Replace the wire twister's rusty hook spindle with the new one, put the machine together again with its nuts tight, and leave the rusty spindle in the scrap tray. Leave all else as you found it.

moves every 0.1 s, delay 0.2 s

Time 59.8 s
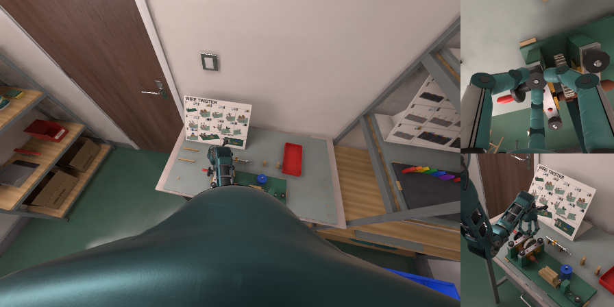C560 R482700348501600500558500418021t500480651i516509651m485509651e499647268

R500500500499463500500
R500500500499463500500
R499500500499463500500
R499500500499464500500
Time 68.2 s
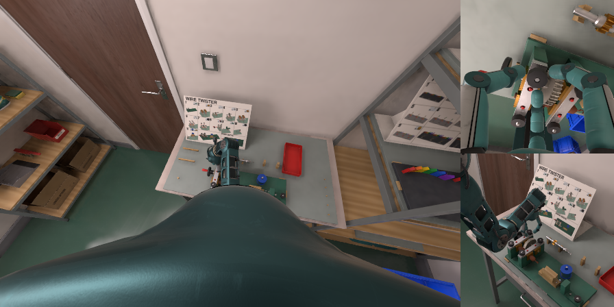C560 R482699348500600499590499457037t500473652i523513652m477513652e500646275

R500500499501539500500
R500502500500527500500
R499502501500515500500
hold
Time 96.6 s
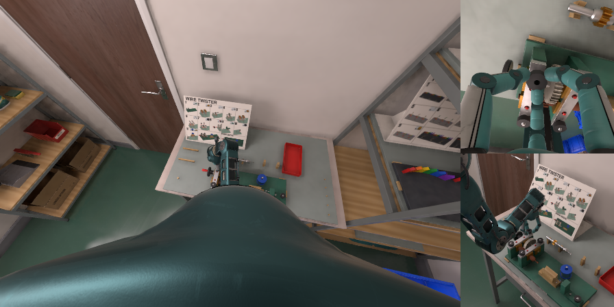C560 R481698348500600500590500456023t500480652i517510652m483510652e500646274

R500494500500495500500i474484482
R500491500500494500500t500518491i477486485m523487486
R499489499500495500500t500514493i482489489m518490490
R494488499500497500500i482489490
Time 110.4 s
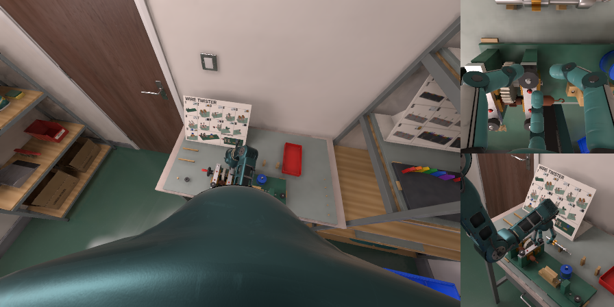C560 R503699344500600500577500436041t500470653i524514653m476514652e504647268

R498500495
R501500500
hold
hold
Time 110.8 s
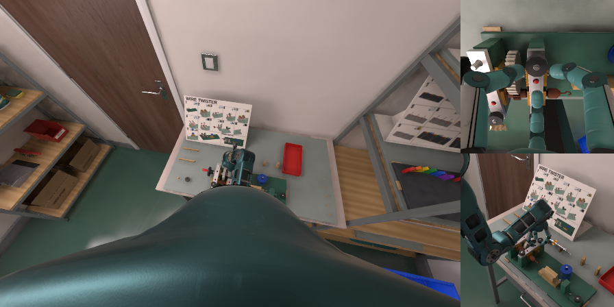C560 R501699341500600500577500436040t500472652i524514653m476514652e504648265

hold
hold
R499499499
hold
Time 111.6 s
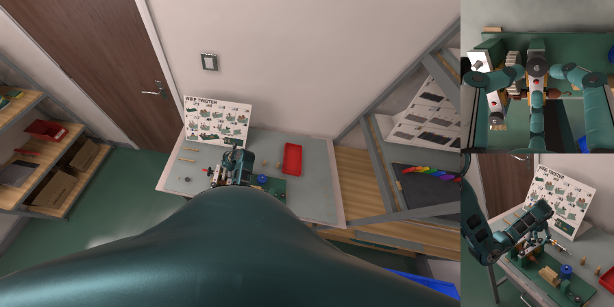C560 R500699340500600500577500436040t500472652i524514653m476514652e504648264

R497501511t500508497i489494495m510494496
R496500513t500502500i498499500m501499500
R495500513t500506498i490494496m507496497
R494500513t500513495i478487489m516491492
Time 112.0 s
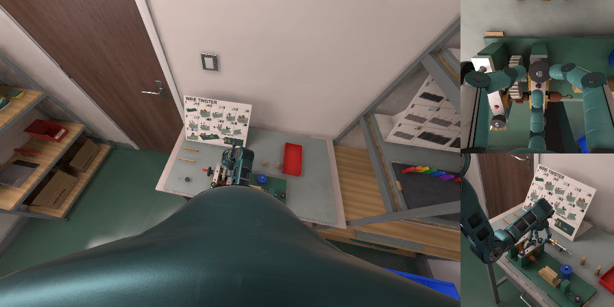C560 R500700343500600499577499436032t500476651i523513652m480511651e504648267

R494501511t500519491i471483483m523487486
R499500507t500494503i500500501m496502503
R504499506t500486506m495503503
R509500505t500484506i502501501
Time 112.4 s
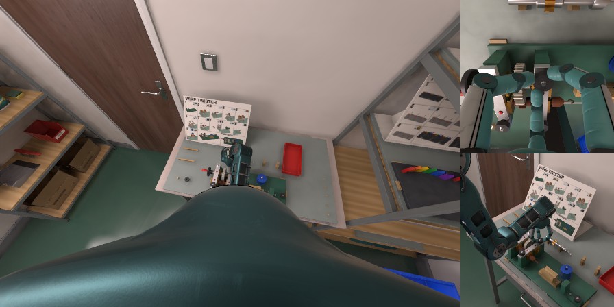C560 R498700347501600498577499436022t500488646i521512652m481511650e503647271

R512501502t500495501m498501501
R514500499i501500500m501499500
R513499497t500502500m503498500
R505499494m505497499
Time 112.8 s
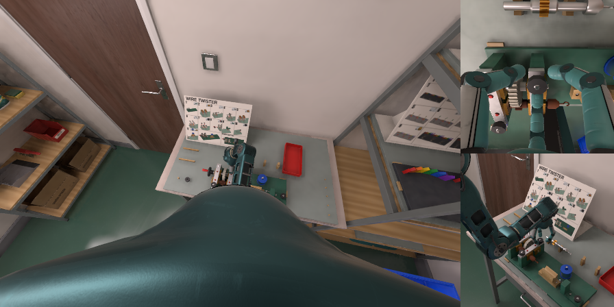C560 R503700347500600499577499436039t500473653i522513653m473515654e506647271

R496500492
R492501492m502499499
R491501490t500502499
R491500489
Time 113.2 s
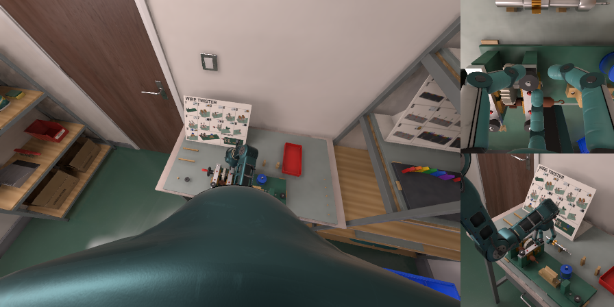C560 R504700345500600500577500436036t500473653i522513653m478513653e505647270

R492499490t500503499
R494500497
R496500506
R496500512
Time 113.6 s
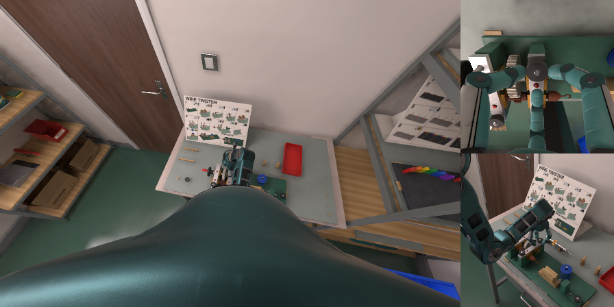C560 R501700342500600500577500436034t500475653i523513653m478513653e504648266

R495500514t500499500i498499499
R494500513i497498499
R495500511i496498499
R502499506i496498499
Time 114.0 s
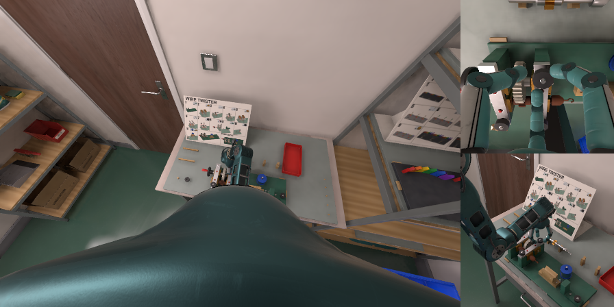C560 R499700346500600499577499436036t500475652i525514653m478513653e504647269

R510499501i499499500
R513499498
R514500497i501501500
R514500498m504498498
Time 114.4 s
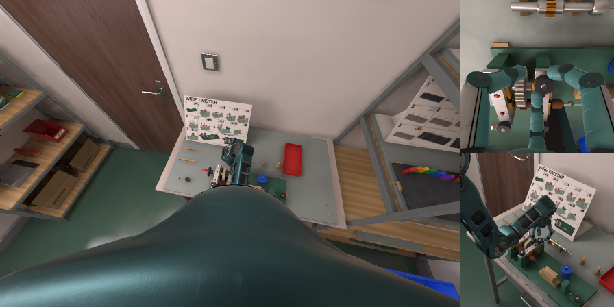C560 R500700348500600499577500436036t500474652i521512652m475514653e505647272

R512499498m505497498
R505499496m505497498
R497500493m505497498
R492500491m502499500
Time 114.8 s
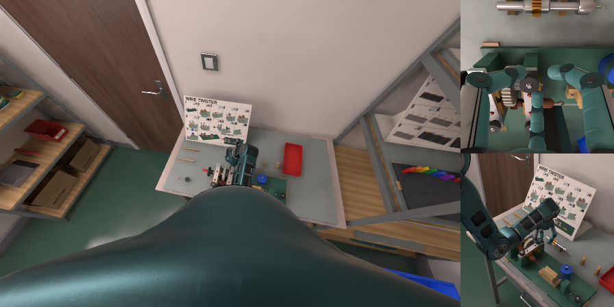C560 R505699347500600500577500436035t500474652i522513652m477513652e505647271

R491500489m499500501
R492500489t500502500
R493500490t500503499
R496500494t500504499
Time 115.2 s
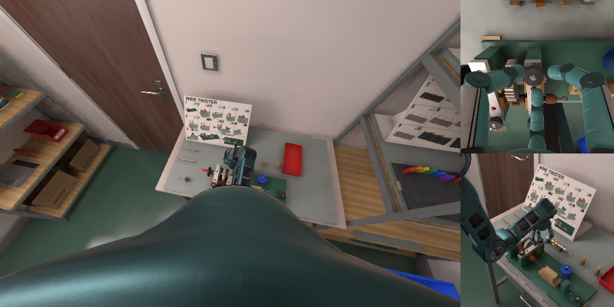C560 R502699343500600500577500436035t500472653i522513652m479512652e505647267

Rt500502499
Rt500500501
Rt500499500
hold
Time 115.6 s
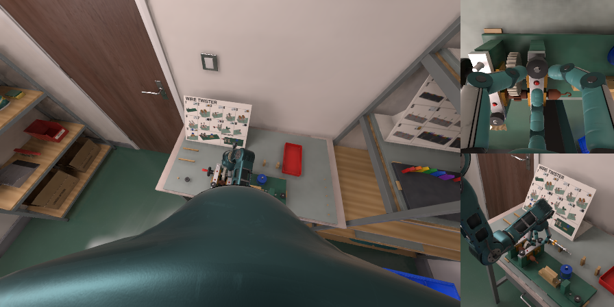C560 R500699341500600500577500436033t500476652i523513652m479512653e504648265

hold
R501501506500504500500t500498500i501500500m498501500
R502501512500508500500
R502501512500512500500m498501500
R502501507500518500500
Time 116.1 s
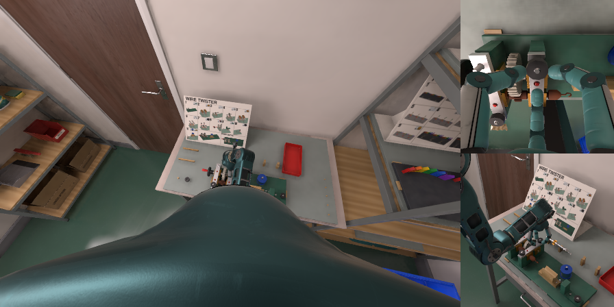C560 R501699342500600499576500434035t500474652i523513652m478512653e504648266

R501501502500532499500
R500500500501543499500
R499499500501536500500
R499499500501523500500
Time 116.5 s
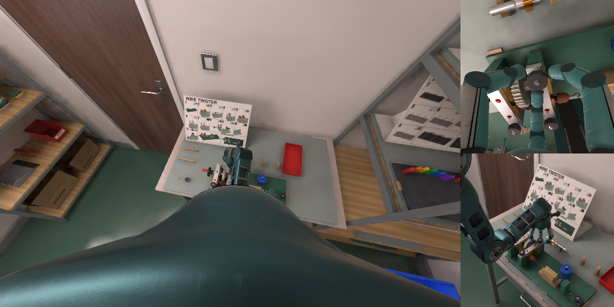C560 R501700345500600499552499415037t500473652i523513652m477513653e503648265

R500500500501511500500
R500500501500504500500
hold
Rt500503500i498499500m503498500
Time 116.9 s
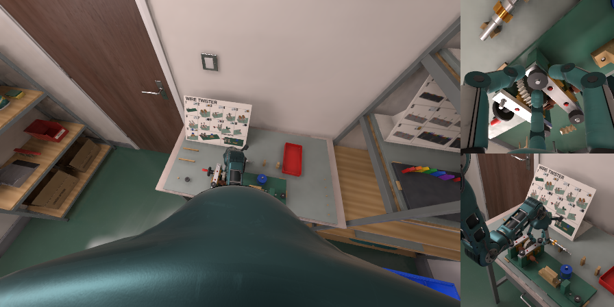C560 R501700346500600500516500401037t500473652i523513652m477514653e502649262

Rt500505500i496497500m505497500
Rt500505500
Rt500505500i496497500m505497500
R500500500t500503499i496498498m505497498
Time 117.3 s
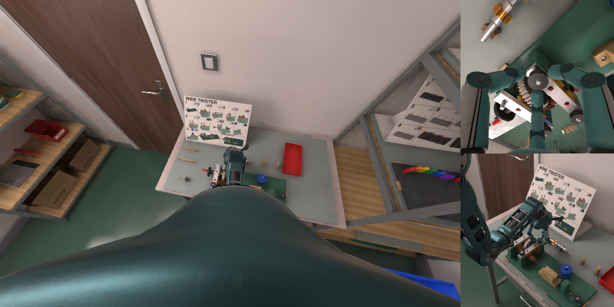C560 R501700346500600500515500401033t500475652i522513653m479512653e502648263

Rt500513494i482490490m518490490
Rt500520489i472484482m528484481
Rt500522487i470483479m530483478
R500499500501497500500t500525485i467481475m534480474
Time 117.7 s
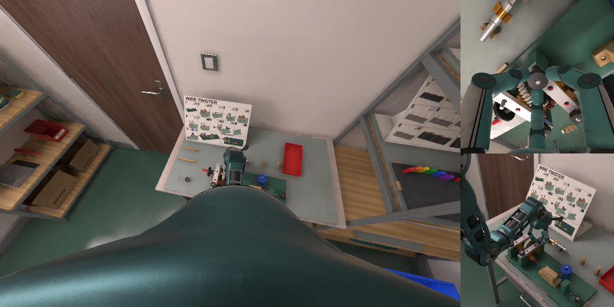C560 R501700345500600499515499401024t500481652i519511652m482510652e502648263

R500499500500481500500t500526483i465480472m536479471
R500499500500464500500t500527483i464479471m537479469
R500499500500456500500
R500499499500454500500t500527483i464479470m538478468
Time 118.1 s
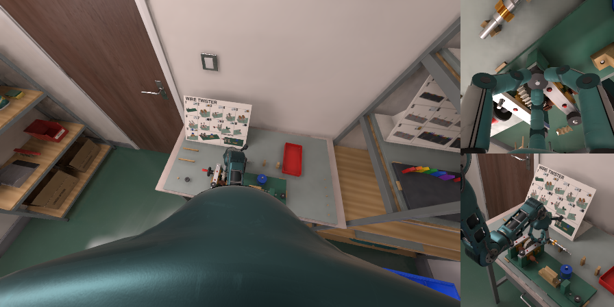C560 R501700345500600500527500404022t500482650i517510651m483510652e502648263

R500499499500454500500m538478467
R501499499500454500500
R501500499500454501500
R501500500499454500500
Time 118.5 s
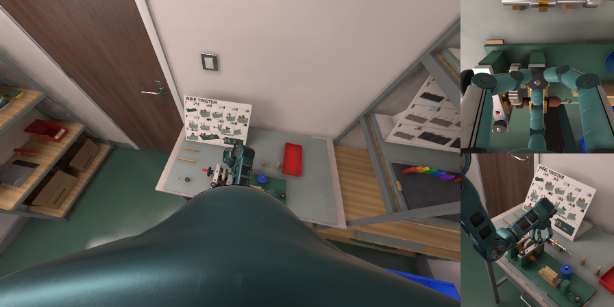C560 R501700345501600500581499441021t500483650i517510651m483510651e505647270

R501499500499454500500
R501499500500457500500t500521488i471484479m531482478
R501500500500473500500t500508497i489494495m512493495
Rt500499500i500500501m500500501
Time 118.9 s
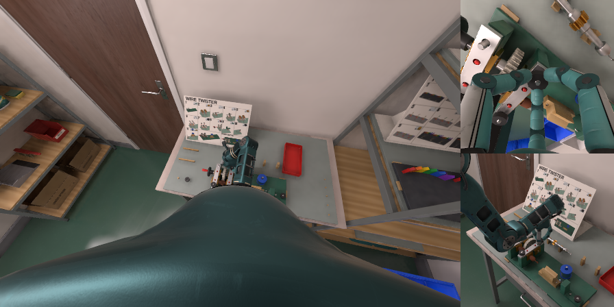C560 R501700345500600500600500507021t500483650i517510651m483510651e507643282

Rt500499500i501500500m499500500
Rt500499499i501501499m499501499
Rt500499499i501501499m499501499
Rt500498499i502501499m498501499
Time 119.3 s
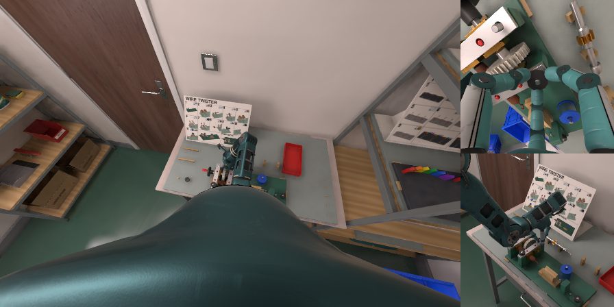C560 R501700345500600500595500530026t500480651i518511652m481511653e507642286

R501500500t500498500i502501500
R501499500500504500500
R501499500500522500500
R500500500500543500500
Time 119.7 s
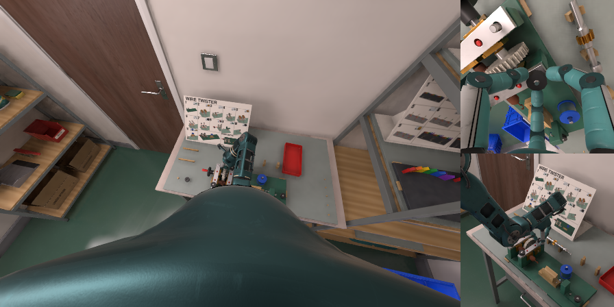C560 R501700345500600500595500530030t500478650i520512651m479512651e507642285

R499501499500553500500t500501500
R500500499501554500500
R500500499501554500500
R500500499500554500500
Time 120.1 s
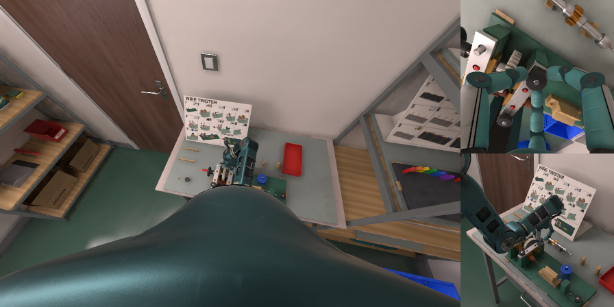C560 R501700345500600499597499477031t500477651i521512651m479512651e506645277

R499500499500554499500
R499500500501551499500
R499500501501537500500
R499500500501520500500
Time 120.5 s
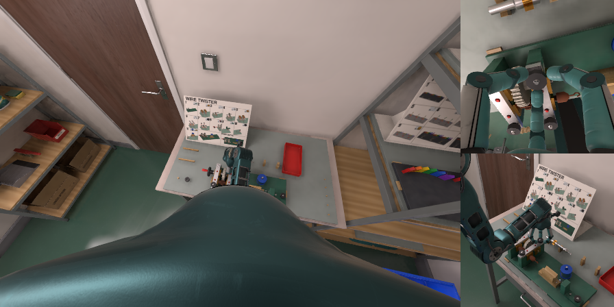C560 R502700345500600499550499414031t500477651i521512651m479512651e503648265

R499500500501508500500t500498501i502501501m499501501
R499500500500502500500t500496501
R500500500i502501501
Rt500500501i499499500m501499500
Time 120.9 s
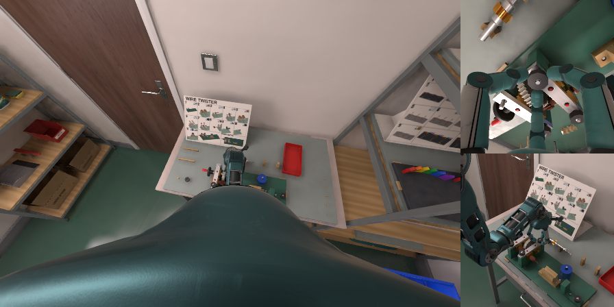C560 R501700346500600500516500401031t500478651i521512651m478513651e502649262

Rt500503501i497498500m504498500
hold
Rt500504500i497498500m504498500
Rt500502500i501500500m501499500
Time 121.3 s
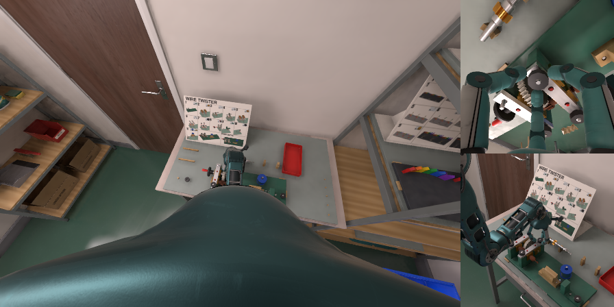C560 R501700346500600500515500401032t500476652i521512652m479512652e502649262

Rt500508497i489494495m511494495
Rt500520490i474485484m525485484
Rt500527483i466480474m534480473
R500499501500497500500t500523486i470483479m530483478
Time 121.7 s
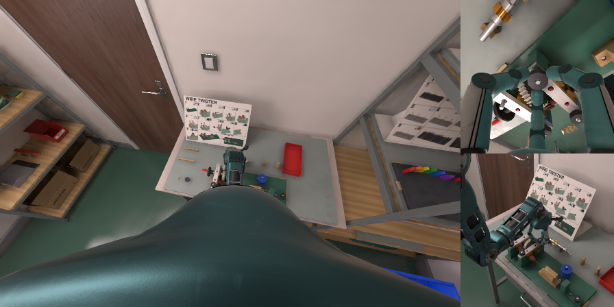C560 R501700346500600500516500401026t500480652i519511652m481511652e502649262

R500499501500481500500t500523486
R500499501500464500500t500521488i473484482m527485482
R500499501500456500500t500522488i472484481m528484481
R500499501500454500500t500525485i468481476m532481476
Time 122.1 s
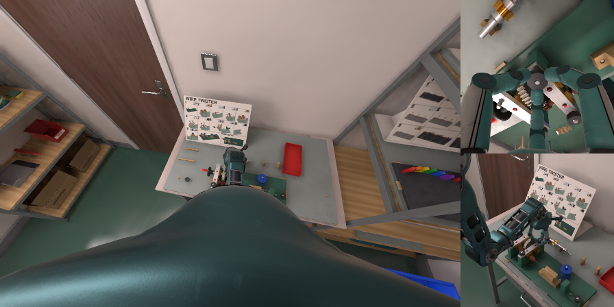C560 R501700345500600499527499404022t500481651i517510651m483510651e502648263

R501499501500453501500t500529481i465480471m535480471
R501499501500453501500t500532479i462478467m538478467
R500499501500454500500
R500499501500454500500
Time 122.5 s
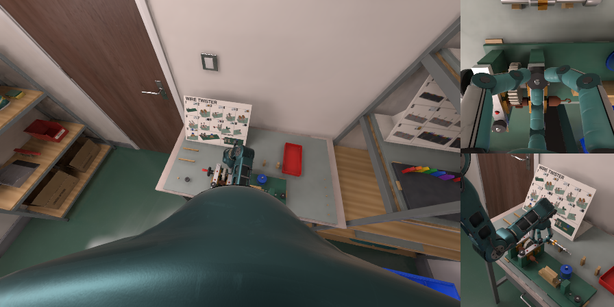C560 R501700345501600500581499441022t500481651i517510651m483510651e505647270

R500499501499454500500t500531479i463478468
R500499502499457500500
R500498502499473500500
R500498501499490500500
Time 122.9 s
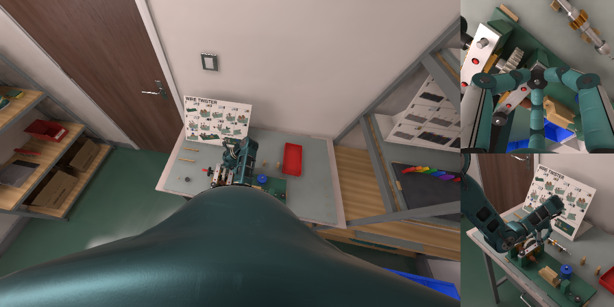C560 R501700345501600501600499506021t500481651i517510651m484509651e507643281

hold
R500499501500500500500
hold
Ri464478469m537478468
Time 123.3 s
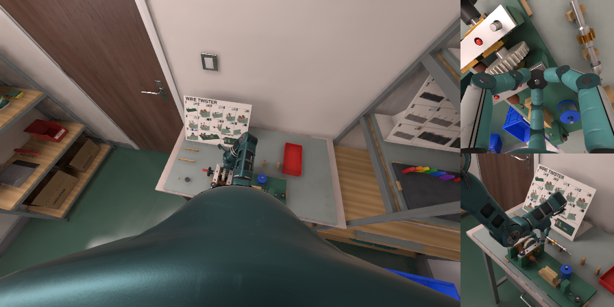C560 R501700345500600500595500530021t500481651i517510651m484509651e507641285

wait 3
Ri464478469m537477468
Rt500525485i471482478m529482478
Rt500509496i489493494m511493494
Rt500499500i500500501m500500501
Rt500499500i501500500m499500500
Rt500499500i501501500m499500500
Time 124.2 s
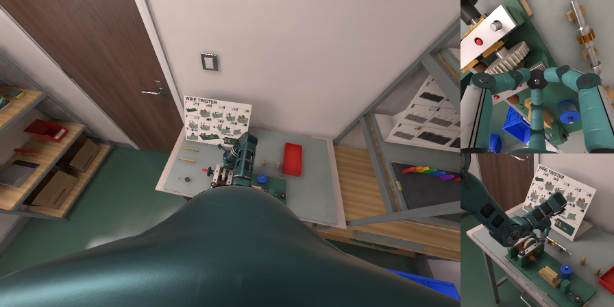C560 R501700345500600500595500530023t500480651i517510651m483510651e507641286

Rt500499499i501501499m499500499
Rt500498499i502501499m499501499
hold
R500500500500504500500t500499500
R500500500500522500500
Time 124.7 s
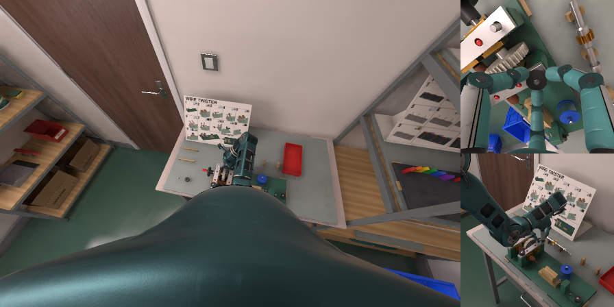C560 R501700345500600500595500530028t500478651i519511651m480512651e507641286

R500500499500543499500
R500500498500553500500
R500500499501554500500m501499500
R500500499500554500500t500499501i501501501m499500501
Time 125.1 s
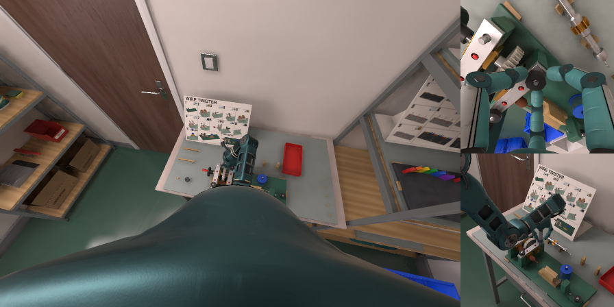C560 R501700345501600500600499497031t500476651i520512651m479512651e507644280

R499500499500554500500t500498501i502501501m498501501
R499501500501554499500
R499501500501552499500t500498501i502501501
R500500500501537500500m499501501
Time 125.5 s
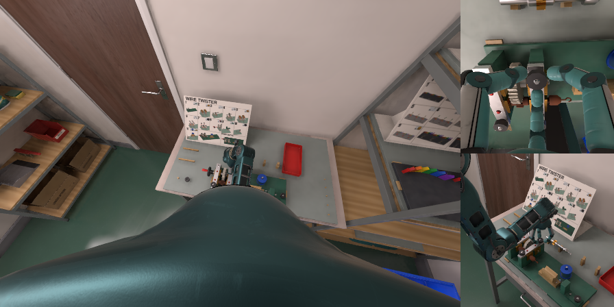C560 R501700345500600499567499426032t500476651i521512651m479512652e504648268

R500499500501520500500
Rt500499500
R500500500500502499500
hold
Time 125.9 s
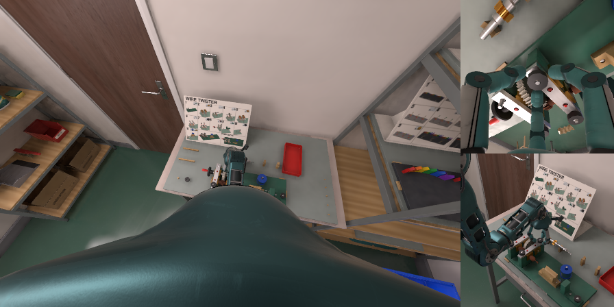C560 R502700346500600500517500401036t500474652i523513652m477513653e502649263

Rt500505500i497498500m505497499
hold
Ri496498500m505497500
Rt500504500i496498500m499500500
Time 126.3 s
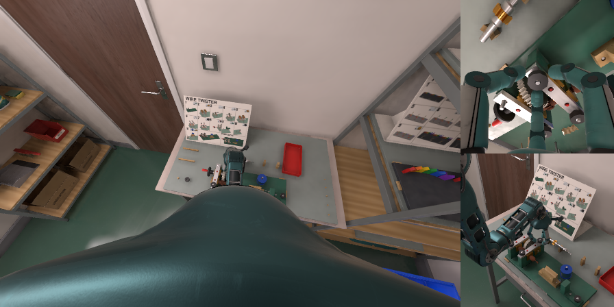C560 R502700346500600500515500401035t500474652i523513652m478513653e502649262

Ri496498500m499500500
Rt500503498i496497498m506496497
Rt500512494i485491491m519489491
Rt500519490i476486485m527485484
R500500500500490500500t500520490i475486484m527484483
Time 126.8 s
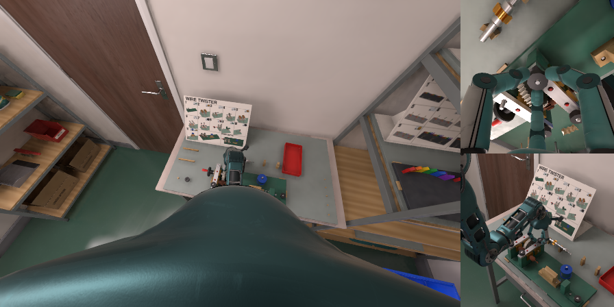C560 R502700346500600500515500401026t500480652i518511652m480512653e502649262

R500500500500471500500t500520489i475485483m527484482
R501500500500458500500m526485483
R501500500500454500500t500522488i472484481m529483480
R501499500499454500500t500524486i469482477m532481476
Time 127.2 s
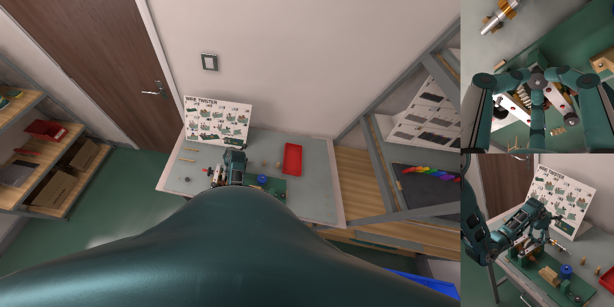C560 R501700345501600500534500406022t500481651i517510651m483510652e503648263

R501499500499454501500t500527483i466480473m535480472
R501499500500454501500i467480474m535480473
R501499500500454500500t500526484
R501499501500454500500t500527484i466479472m535480472
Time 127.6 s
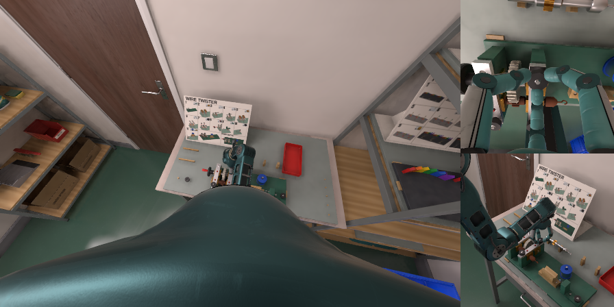C560 R501700345501600500586499449022t500482651i517510651m483510651e505647271

R501500501499454500500
R501500501499464500500t500514493i480488489m520488489
R501499502499482500500t500499500i499500500m501500500
Ri501500500m499500500
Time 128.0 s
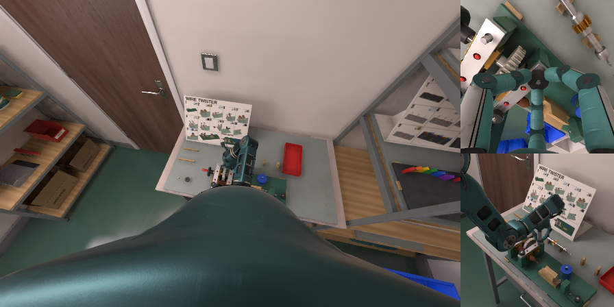C560 R501700345500600501599500514021t500482651i517510651m483510651e507643283

Rt500499500i501501500
Rt500499499i502501499m500500499
Rt500498499m499501499
Rt500498499i502501500m498501499
